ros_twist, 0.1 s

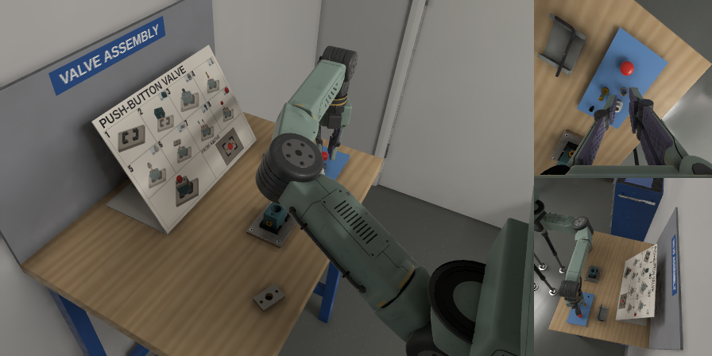R 601 -453 937, 0 0 -100, -86 -51 0, 20. Base. Camera 340 411 1628, 33 -67 -67, -88 -47 3

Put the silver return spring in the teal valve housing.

twist: {linear: {x: 0.002, y: 0.001, z: -0.060}, angular: {x: 0.00, y: 0.00, z: 0.00}}
gripper: {position: 0.020}
cmd_vel: {linear: {x: 0.000, y: 0.000}, angular: {z: 0.00}}
